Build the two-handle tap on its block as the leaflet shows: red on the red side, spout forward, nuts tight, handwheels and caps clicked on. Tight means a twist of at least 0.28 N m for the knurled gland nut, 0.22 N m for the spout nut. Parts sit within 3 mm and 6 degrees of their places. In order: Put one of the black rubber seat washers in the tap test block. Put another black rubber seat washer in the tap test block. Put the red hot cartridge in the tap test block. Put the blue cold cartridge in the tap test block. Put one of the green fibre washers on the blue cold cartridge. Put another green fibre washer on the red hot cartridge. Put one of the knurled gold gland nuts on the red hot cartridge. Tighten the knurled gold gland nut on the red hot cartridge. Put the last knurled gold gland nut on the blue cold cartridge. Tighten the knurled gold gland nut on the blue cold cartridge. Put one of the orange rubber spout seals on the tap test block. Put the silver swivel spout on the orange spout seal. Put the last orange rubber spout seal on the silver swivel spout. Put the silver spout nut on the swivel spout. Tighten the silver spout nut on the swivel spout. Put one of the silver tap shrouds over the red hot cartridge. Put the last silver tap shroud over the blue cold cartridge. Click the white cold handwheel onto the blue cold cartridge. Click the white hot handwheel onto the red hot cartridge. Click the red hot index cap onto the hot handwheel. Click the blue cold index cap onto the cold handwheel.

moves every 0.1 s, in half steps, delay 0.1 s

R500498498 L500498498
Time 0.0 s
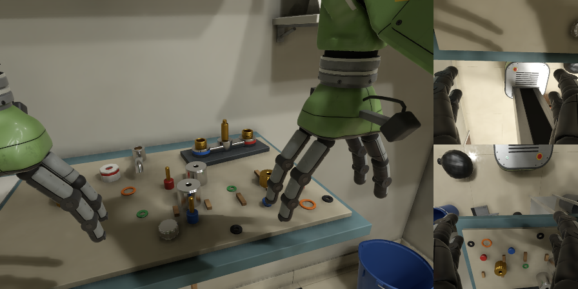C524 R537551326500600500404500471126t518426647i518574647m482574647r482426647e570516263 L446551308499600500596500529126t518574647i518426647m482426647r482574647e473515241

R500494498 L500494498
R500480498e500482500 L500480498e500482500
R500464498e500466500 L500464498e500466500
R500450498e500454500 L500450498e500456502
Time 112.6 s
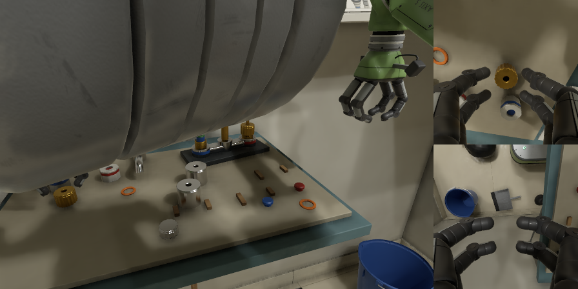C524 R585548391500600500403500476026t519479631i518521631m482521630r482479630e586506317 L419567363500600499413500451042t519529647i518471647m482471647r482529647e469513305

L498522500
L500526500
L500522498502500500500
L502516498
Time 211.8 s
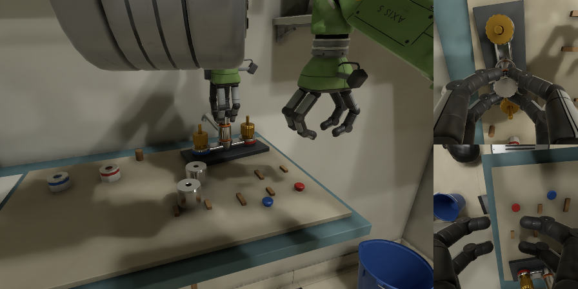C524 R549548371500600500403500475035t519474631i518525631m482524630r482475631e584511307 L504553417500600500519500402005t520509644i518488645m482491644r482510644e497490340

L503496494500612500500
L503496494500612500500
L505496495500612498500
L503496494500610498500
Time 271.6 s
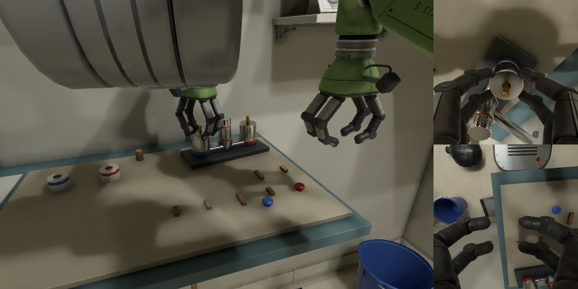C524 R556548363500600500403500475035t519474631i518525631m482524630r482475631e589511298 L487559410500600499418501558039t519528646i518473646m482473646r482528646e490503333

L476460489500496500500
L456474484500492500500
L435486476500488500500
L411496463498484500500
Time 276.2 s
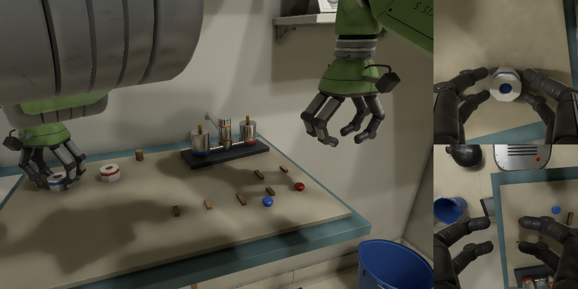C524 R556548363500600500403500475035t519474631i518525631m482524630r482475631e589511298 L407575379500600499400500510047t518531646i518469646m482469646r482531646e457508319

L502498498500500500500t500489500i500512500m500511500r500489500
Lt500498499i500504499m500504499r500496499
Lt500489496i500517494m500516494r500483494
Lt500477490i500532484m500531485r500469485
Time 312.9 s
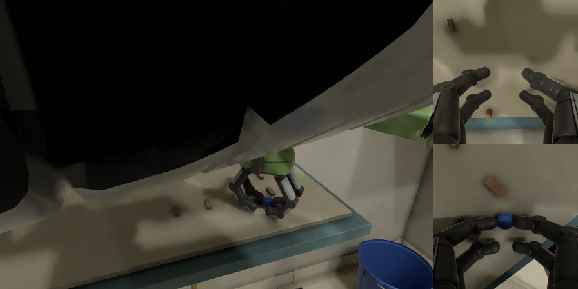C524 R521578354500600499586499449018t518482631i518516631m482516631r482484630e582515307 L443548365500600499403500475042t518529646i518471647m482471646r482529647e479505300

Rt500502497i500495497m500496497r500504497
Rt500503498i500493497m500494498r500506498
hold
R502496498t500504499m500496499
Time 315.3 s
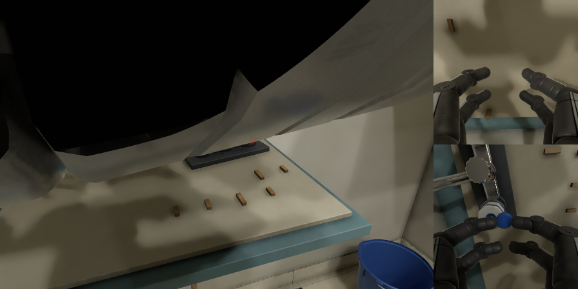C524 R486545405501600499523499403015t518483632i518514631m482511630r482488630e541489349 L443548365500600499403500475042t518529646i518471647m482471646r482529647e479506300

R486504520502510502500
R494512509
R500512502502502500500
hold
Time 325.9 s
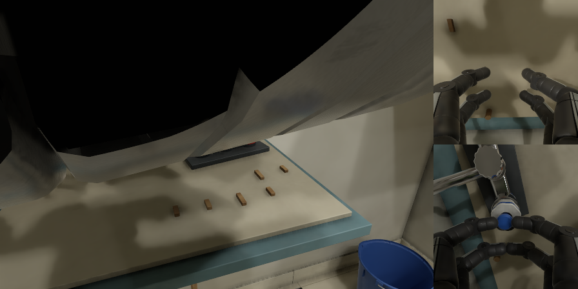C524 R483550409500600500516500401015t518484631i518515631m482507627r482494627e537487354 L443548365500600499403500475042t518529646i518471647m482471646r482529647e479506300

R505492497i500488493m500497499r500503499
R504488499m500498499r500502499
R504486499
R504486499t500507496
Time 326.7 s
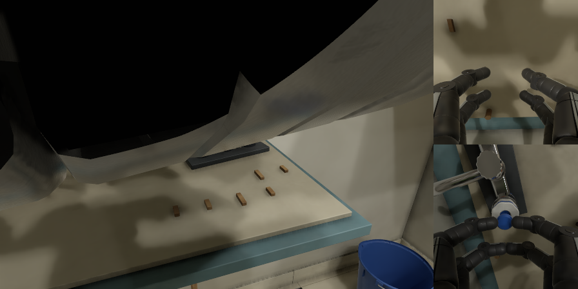C524 R484547409500600500516500401015t518484631i518515632m482506627r482494627e538486354 L443548365500600499403500475042t518529646i518471647m482471646r482529647e479506300

Rm500499500r500501500
hold
R503502496
R503508496
R503514496
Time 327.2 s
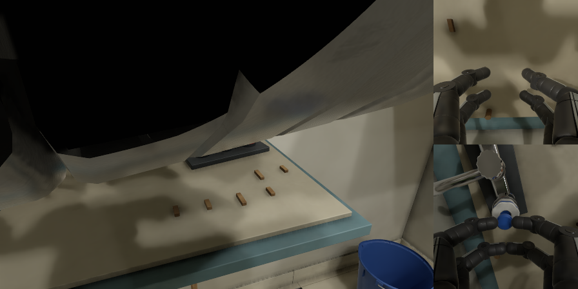C524 R484547409500600500516500401015t518484631i518515632m482507628r482493628e537486354 L443548365500600499403500475042t518529646i518471647m482471646r482529647e479506300

R502516498
R502514498
R503508496
R503504496
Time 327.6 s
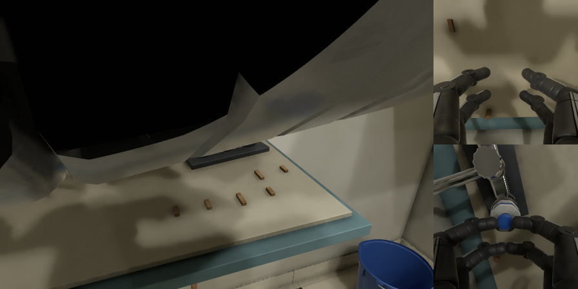C524 R484551409500600499516499401015t518484631i518515632m482507628r482493628e537488354 L443548365500600499403500475042t518529646i518471647m482471646r482529647e479506300

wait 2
Rt500503498i500495497m500499499r500501499
R502500498t500501500i500499500m500499500r500501500
Rt500499500i500501500m500501500r500499500
R504498499t500498500i500502500m500502500r500498500
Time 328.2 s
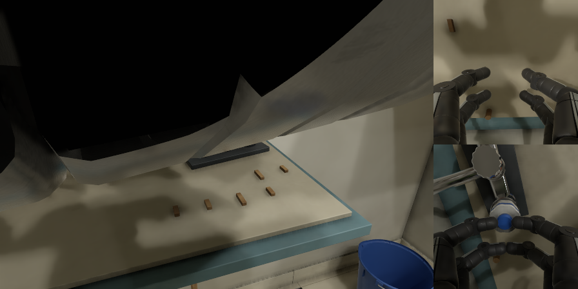C524 R483551409500600500516500401015t518484631i518515631m482507628r482493628e537488354 L443548365500600499403500475042t518529646i518471647m482471646r482529647e479506300

R504494499t500497500i500503500m500503500r500497500
R502490498t500497500i500504500m500504500r500496500
R500488498t500493500i500508500m500512502r500488502
R500488498t500495499i500506499m500512502r500488502
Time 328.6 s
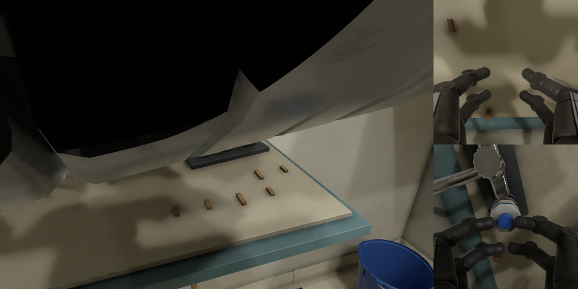C524 R483550409500600500516500401022t518480631i518519631m482511628r482489628e537488354 L443548365500600499403500475042t518529646i518471647m482471646r482529647e479506300

R500490498t500498500m500510502r500490502
hold
Rt500501500
hold
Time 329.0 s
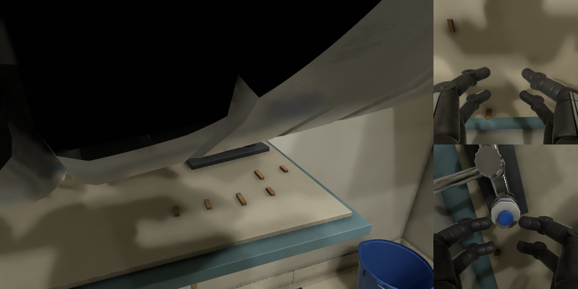C524 R483549409500600500516500401031t518477631i518524630m482522630r482478630e537487354 L443548365500600499403500475042t518529646i518471647m482471646r482529647e479506300

Rt500506499i500497500m500498500r500503500
Rt500506500i500495500m500495500r500505500
R504496499
Rt500502500i500495500m500495500r500505500
Rt500502500i500495500m500495500r500505500
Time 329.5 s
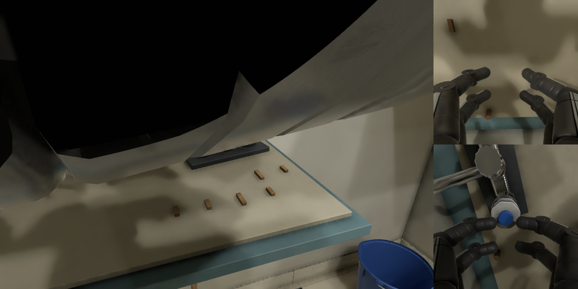C524 R483549409500600500516500401021t518482631i518520630m482519630r482482630e537487354 L443548365500600499403500475042t518529646i518471647m482471646r482529647e479506300

R502500498t500502500i500495500m500495500r500505500
R502504498t500503500i500495500m500495500r500505500
R503510496t500503500i500495500m500495500r500505500
R503514496t500504500i500495500m500495500r500505500
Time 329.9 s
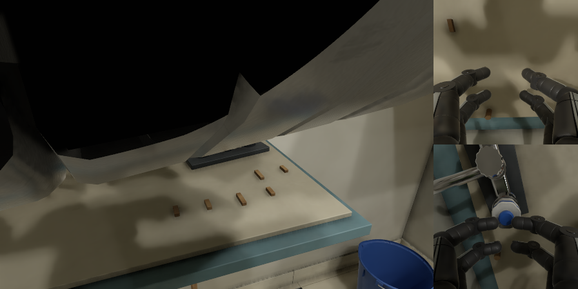C524 R483549410500600500516500401013t518485631i518514630m482513630r482487630e537487354 L443548365500600499403500475042t518529646i518471647m482471646r482529647e479506300

R503514496t500504500i500495500m500495500r500505500
R505514497t500503500i500495500m500495500r500505500
R504520499t500503500m500495500r500504500
R504524499t500503501
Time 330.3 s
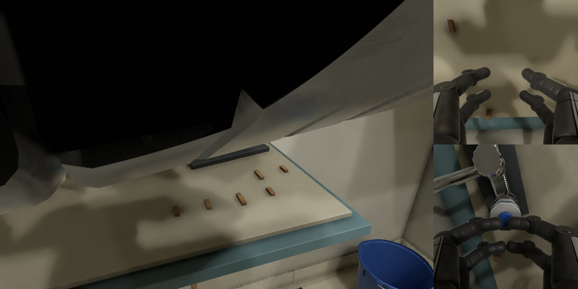C524 R483550409500600500516500401005t518489630i518510630m482507631r482493631e537488354 L443548365500600499403500475042t518529646i518471647m482471646r482529647e479506300

Rt500503501
Rt500502502i500497502
Rt500502502
Ri500498503
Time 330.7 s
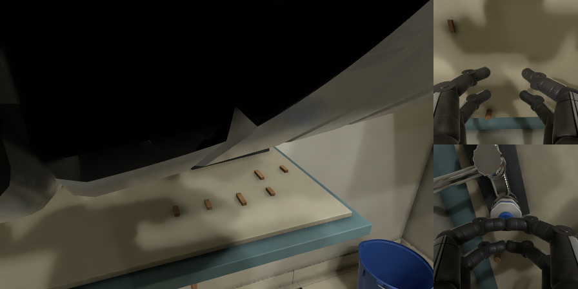C524 R483551410500600501516500401000t518493628i518507628m482506632r482493632e536487354 L443548365500600499403500475042t518529646i518471647m482471646r482529647e479506300

Rt500495503i500504503m500505499r500496499
R507512495t500487503i500511503m500510499r500490499
R507502497t500479503i500520503m500515499r500485499
R505492497t500476504i500524504m500513500r500487500
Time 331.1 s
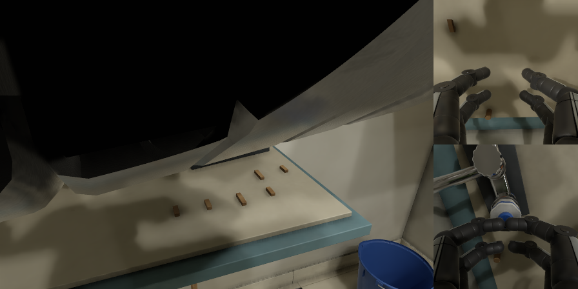C524 R483551409501600500516500401005t518489628i518510628m482512630r482487631e536487354 L443548365500600499403500475042t518529646i518471647m482471646r482529647e479506300

R503484496t500484503i500520502
R503480496t500499500i500505500
R505484495t500506499i500496500
R505490497t500507499i500493500
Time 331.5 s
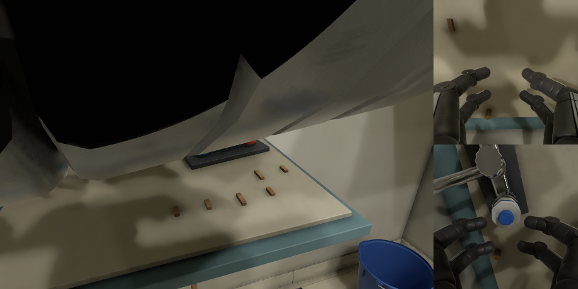C524 R483548409500600500516500401042t518472631i518530631m482523631r482477631e537487354 L443548365500600499403500475042t518529646i518471647m482471646r482529647e479506300

hold
hold
hold
hold
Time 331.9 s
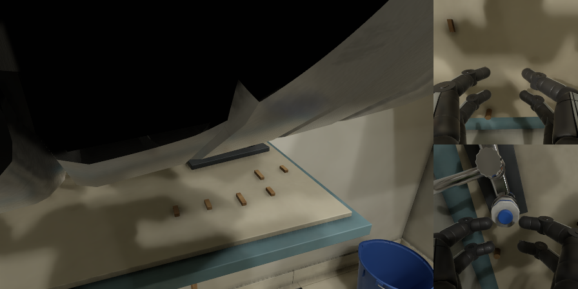C524 R483548409500600500516500401031t518477631i518524631m482523631r482477631e537487354 L443548365500600499403500475042t518529646i518471647m482471646r482529647e479506300

R503504496
R503508496
R502510498
R502510498
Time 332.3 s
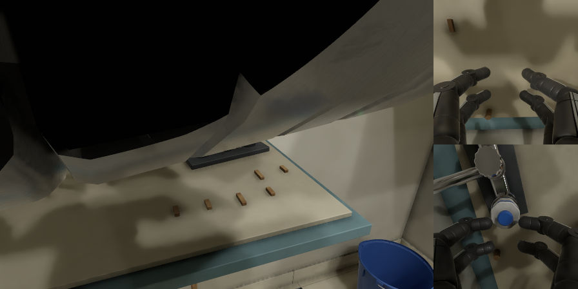C524 R483549409500600500516500401030t518477631i518524631m482523631r482477631e537487354 L443548365500600499403500475042t518529646i518471647m482471646r482529647e479506300

R502512498
R502508498
hold
hold
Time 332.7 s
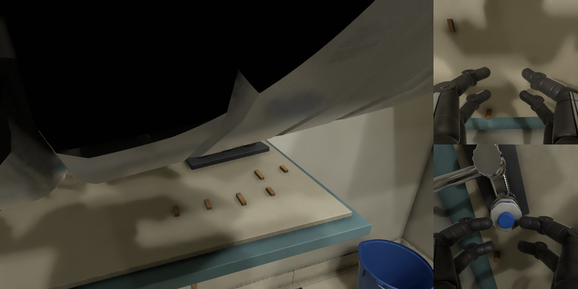C524 R483551409500600500516500401030t518477631i518524631m482523631r482477631e537488354 L443548365500600499403500475042t518529646i518471647m482471646r482529647e479506300

hold
Rt500503500i500494500m500494500r500506500
R502500498t500509500i500489500m500489500r500511500
Rt500510500i500489500m500489500r500511500
Rt500508500i500495500m500495500r500505500
Rt500496499i500498498m500499499r500501499
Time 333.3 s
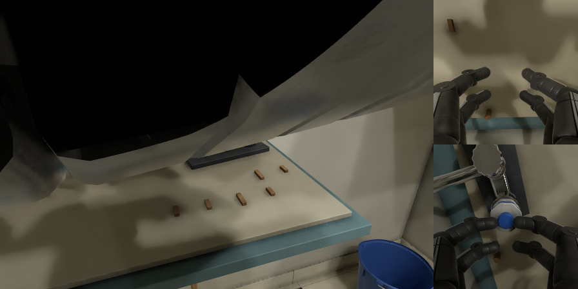C524 R483551409500600500516500401017t518484631i518517631m482514631r482486631e537488354 L443548365500600499403500475042t518529646i518471647m482471646r482529647e479506300

Rt500499497i500492495m500496497r500504497
Rt500501498i500490496m500494497r500506497
Rt500503499i500492497
hold
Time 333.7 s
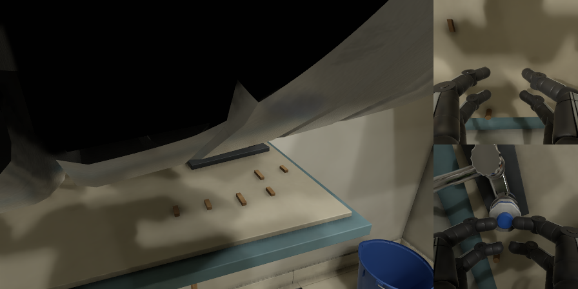C524 R483551409500600499516499401016t518483629i518515630m482510629r482490629e537488354 L443548365500600499403500475042t518529646i518471647m482471646r482529647e479506300

Rm500499500r500501500
hold
Ri500492497
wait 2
R502496500
R504494501
R504492501
R502492500t500503498i500492496m500499499r500501499
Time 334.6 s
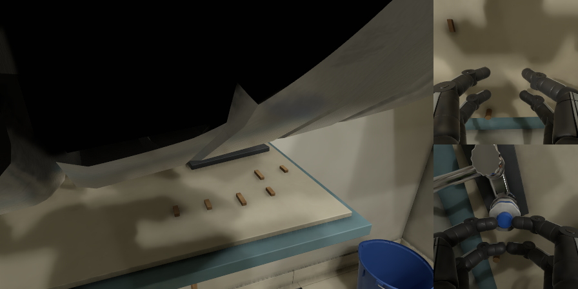C524 R483551409500600499516499401015t518483630i518515631m482508628r482492628e537488354 L443548365500600499403500475042t518529646i518471647m482471646r482529647e479506300

R502492500t500504498i500491495m500498499r500502499
Rt500506497i500487494m500495498r500505498
Rt500507497m500494498r500506498
Ri500486493
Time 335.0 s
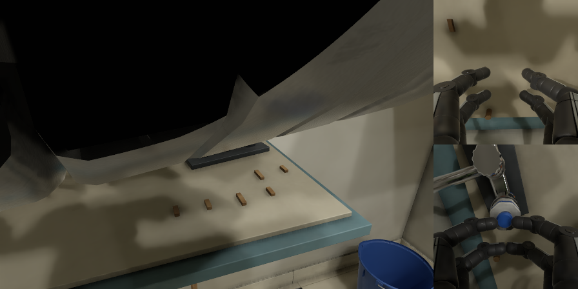C524 R483550409500600499516499401015t518483630i518515631m482507628r482493628e537488354 L443548365500600499403500475042t518529646i518471647m482471646r482529647e479506300

R502496500t500508496i500485492m500494497r500506497
R504496501
R504492501t500507496i500487493m500495498r500505498
R503488496i500488493m500496498r500504498
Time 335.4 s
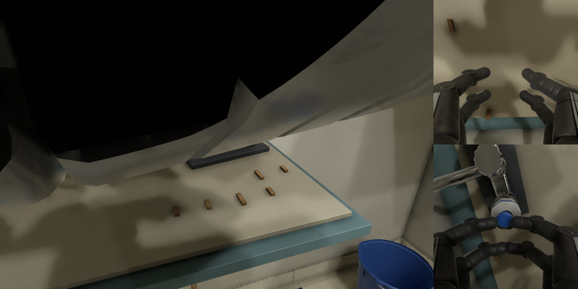C524 R483550410500600500516500401015t518483631i518514632m482506628r482494628e537487354 L443548365500600499403500475042t518529646i518471647m482471646r482529647e479506300

R503482494t500506497i500489495m500497499r500503499
R503484494t500505497i500490495m500498499r500502499
R505488497i500491495m500499499
R502492498m500499500r500501500
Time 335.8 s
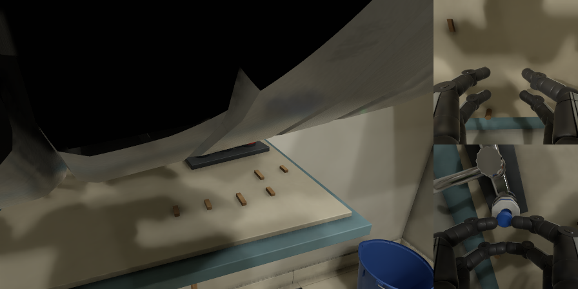C524 R483547409500600500516500401015t518483631i518514632m482506629r482494629e537487354 L443548365500600499403500475042t518529646i518471647m482471646r482529647e479506300

Rt500504498i500492496
Rm500499500
Rr500501499
Ri500493496r500500499
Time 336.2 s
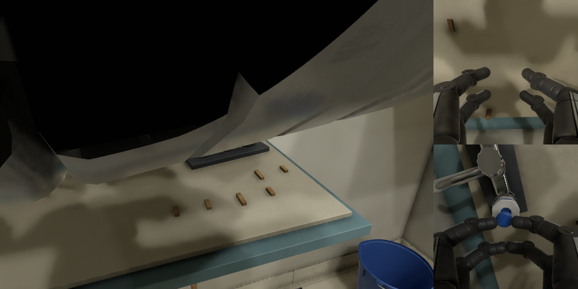C524 R483547409500600500516500401015t518483631i518514632m482507629r482493629e537486354 L443548365500600499403500475042t518529646i518471647m482471646r482529647e479506300

R505502495
R505508495
R503512494
R503514496t500505497i500492496m500499499r500502499
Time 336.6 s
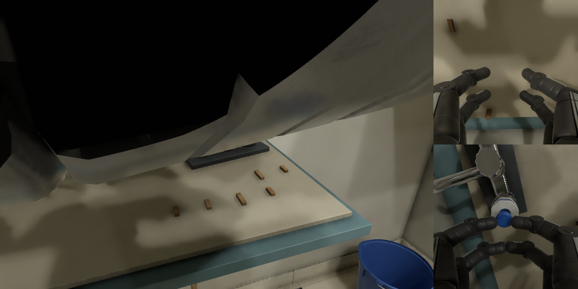C524 R483547409500600500516500401015t518483631i518514632m482507629r482493629e537487354 L443548365500600499403500475042t518529646i518471647m482471646r482529647e479506300

R502512498
R504510499
Rm500498499
Rr500502499
